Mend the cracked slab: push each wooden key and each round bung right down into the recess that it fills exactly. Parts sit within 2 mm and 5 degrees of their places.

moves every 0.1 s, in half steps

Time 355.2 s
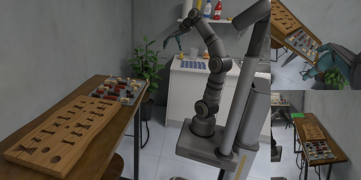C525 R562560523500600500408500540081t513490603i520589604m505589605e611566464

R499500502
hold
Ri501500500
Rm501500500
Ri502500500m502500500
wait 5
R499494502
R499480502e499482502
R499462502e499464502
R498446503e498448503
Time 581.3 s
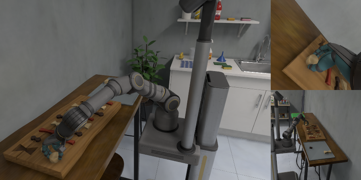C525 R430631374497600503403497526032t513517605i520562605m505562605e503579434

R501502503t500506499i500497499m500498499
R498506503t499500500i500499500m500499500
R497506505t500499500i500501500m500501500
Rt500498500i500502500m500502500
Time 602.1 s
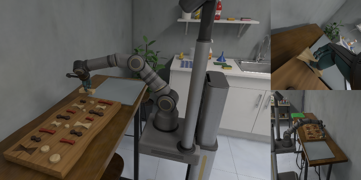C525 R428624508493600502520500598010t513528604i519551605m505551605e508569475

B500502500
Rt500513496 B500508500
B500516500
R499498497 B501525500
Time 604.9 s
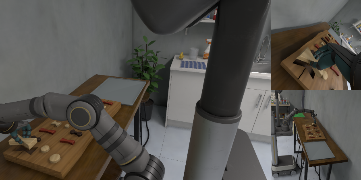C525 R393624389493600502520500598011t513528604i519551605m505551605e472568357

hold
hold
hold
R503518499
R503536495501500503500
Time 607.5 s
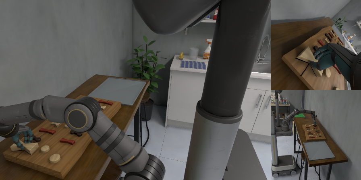C525 R393630388499600494520506598011t513527604i520550605m505550605e469572359

R497492498501500506500
R497494498
R500498500t501511497i499495499m500495498
R503502499t501509498i499496499m500496498
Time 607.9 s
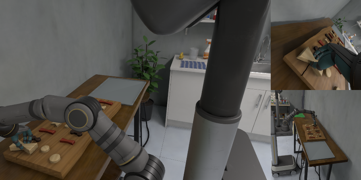C525 R393630388497600495520506598011t512527604i520551605m505551605e470571358

R504504500498500499500
R500506500497500493500
R497508501496500488500
R497508501498500487500
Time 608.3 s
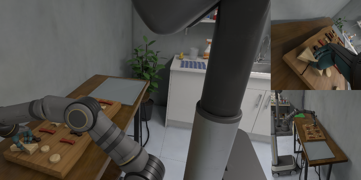C525 R393631388500600493520506598011t513527604i520551605m505551605e469572358

hold
R500500500
hold
hold
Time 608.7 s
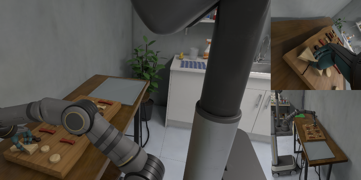C525 R393631388503600493521506598011t513527604i520551605m505551605e467574358

hold
R500502500t500504499i500498499m500498499
R499502502t500501500i500499500m500499500
Rt500499500i500501500m500501500
R499496502t500498500i500502500m500502500
R501484503507500504500t500498500i500502500m500503500
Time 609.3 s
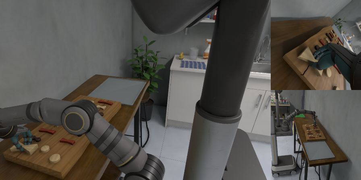C525 R393632388503600493521506598015t512525605i520553605m505553605e467574358

R503474507515500507500t500497500i500503500m500503500
R506476520515500507500t500494500i500506500m500506500
R507488530
R506504528
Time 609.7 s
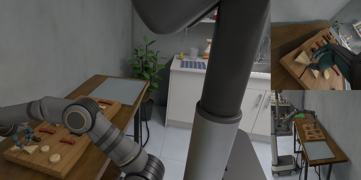C525 R393628390500600500521500598025t512521605i520558605m505558605e469572358

R505516519
R502516508
hold
hold
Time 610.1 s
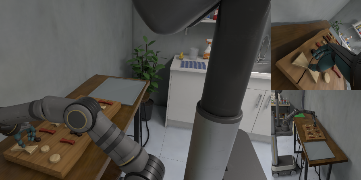C525 R394630392500600500521500598028t512519604i520559605m505559605e469572358

hold
R499484502t501495500i500506500m500506500
R503458499t501490500i500508500m500508500
R518426494
R537404485t500495500m500504500
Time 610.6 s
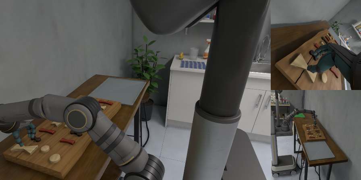C525 R394625392500600500521500598042t513512605i520566605m506566605e470570358

R554394477
R564396469t500501500
R571404469
R570418471
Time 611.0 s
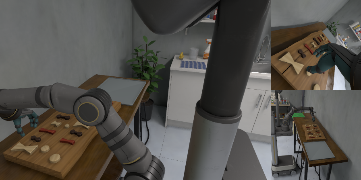C525 R403609388500600501520500598044t513511604i520567605m506567605e480562354

R552444481
R531470488
hold
hold
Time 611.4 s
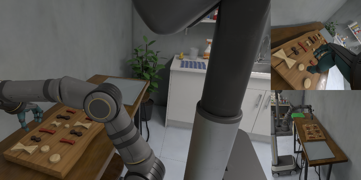C525 R410602385500600501520499598044t513511604i520567605m506567605e486558352

hold
hold
hold
hold
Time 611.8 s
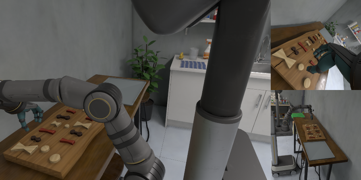C525 R410601385500600500521500598044t513511604i520567605m506567605e486558352

hold
hold
hold
hold
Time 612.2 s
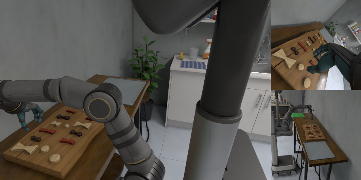C525 R410602385500600500521500598044t513511604i520567605m506567605e486558352

done
